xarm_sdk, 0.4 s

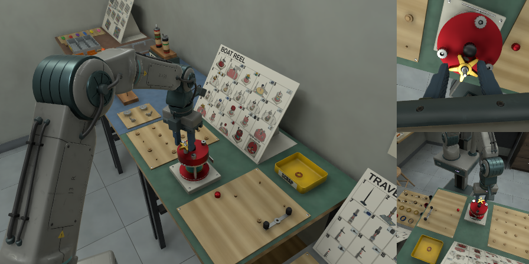R 430 443 140, -1 0 -100, 58 -81 -1, 41. Camera 266 -257 731, 23 76 -61, 94 -33 -5
arm.set_servo_cartesian([429.8, 443.4, 139.6, -179.6, 0.4, 35.5])
arm.set_gripper_position(313)

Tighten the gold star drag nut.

arm.set_servo_cartesian([432.8, 445.2, 139.4, -180.4, 0.6, -14.0])
arm.set_gripper_position(240)
